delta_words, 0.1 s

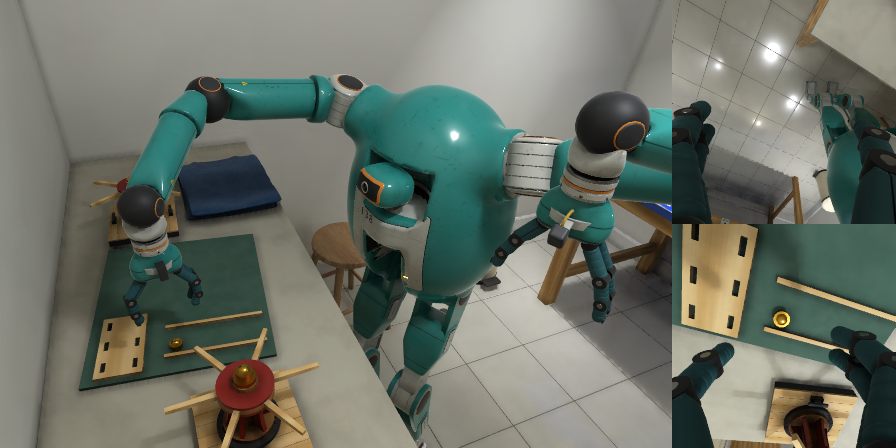R -302 666 662, 2 100 2, 82 -3 57, 89, tips 0 -56 146, 12 51 147, -12 50 147. L 317 425 493, 0 100 0, -74 0 67, 126, tips 0 75 145, 12 -74 147, -12 -74 147. Base. Camera 792, 2 57 82, 100 -4 0

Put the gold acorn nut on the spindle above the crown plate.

R down 49 near 1 tipaway 0 close 15t500507500i500489500m500489500 L right 0
